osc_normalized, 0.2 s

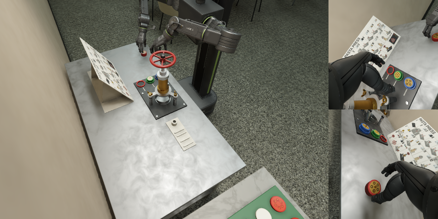R 403 -165 58, 0 0 -100, 70 71 0, 64, tips 13 1 104, 20 77 105, 5 77 105, -9 34 55, -18 33 50. L 415 138 227, 0 0 -100, -91 41 0, 64, tips 12 -1 105, 20 -78 106, 5 -78 106, -8 -34 56, -18 -33 50. Base. Camera 827 997 916, -28 -53 -80, -89 46 0

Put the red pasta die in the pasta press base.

[0.000, 0.000, 0.000, 0.000, 0.000, 0.000, -0.59, 0.000, 0.000, 0.000, 0.000, 0.000, 0.000, 0.000, 0.000, 0.000, 0.000, 0.000, 0.000, 0.000, 0.000, 0.000, -0.005, 0.021, 0.224, 0.000, 0.000, 0.000, -0.75, 0.000, 0.019, 0.000, 0.000, -0.007, 0.000, 0.000, -0.020, 0.000, 0.000, 0.000, 0.000, 0.000, 0.000, 0.000, 0.000, 0.000, 0.000]
